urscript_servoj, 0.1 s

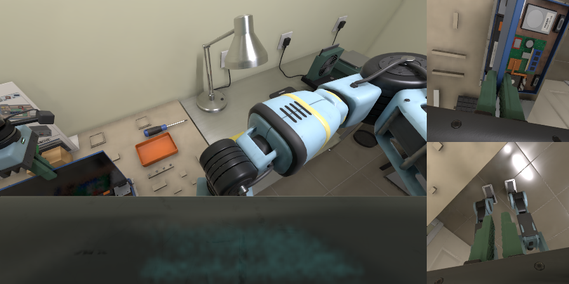R joints 100 13 -103 132 -100 81 -61, 227 -22 972, 1 0 -100, 0 -100 0, 11. L joints 96 90 -87 125 -85 91 154, 293 419 1023, -11 -7 -99, -86 -48 13, 6. Torso joints 503. Base. Head 0 54. Camera 106 0 1417, 58 0 -81, 0 -100 0
servoj([1.7524, 0.2350, -1.7949, 2.3007, -1.7402, 1.4128, -1.0593]) # right
rq_move(230) # right
servoj([1.6705, 1.5695, -1.5268, 2.1813, -1.4791, 1.5823, 2.6929]) # left
rq_move(240) # left
set_torso([0.503])
set_base([0.000, 0.000, 0.0000])
set_head([-0.0010, 0.9491])

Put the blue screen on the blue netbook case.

servoj([1.6684, 1.5687, -1.5276, 2.1802, -1.4795, 1.5803, 2.6927]) # left
rq_move(255) # left
set_base([0.000, 0.000, -0.0001])
set_head([-0.0021, 0.9492])
